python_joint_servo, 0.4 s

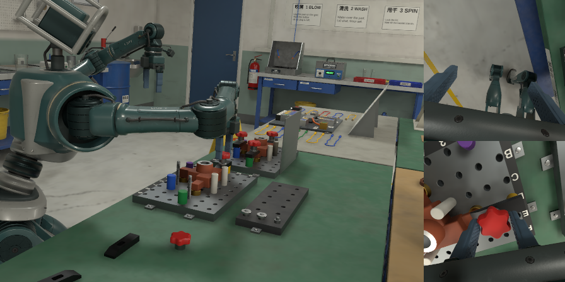R joints 94 36 -85 88 -87 98 115, 509 -174 97, 0 0 -100, 89 45 0, 47. L joints 112 46 -77 96 -70 116 -123, 425 225 263, 0 0 -100, 0 -100 0, 110. Torso joints 271. Base. Camera -242 -1299 467, 52 82 -24, 85 -52 7
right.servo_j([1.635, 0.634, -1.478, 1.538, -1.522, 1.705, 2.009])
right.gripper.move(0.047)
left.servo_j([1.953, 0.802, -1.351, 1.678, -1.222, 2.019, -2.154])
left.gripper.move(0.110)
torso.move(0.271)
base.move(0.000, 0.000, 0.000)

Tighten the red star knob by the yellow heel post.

right.servo_j([1.635, 0.634, -1.479, 1.538, -1.521, 1.705, 2.462])
right.gripper.move(0.038)
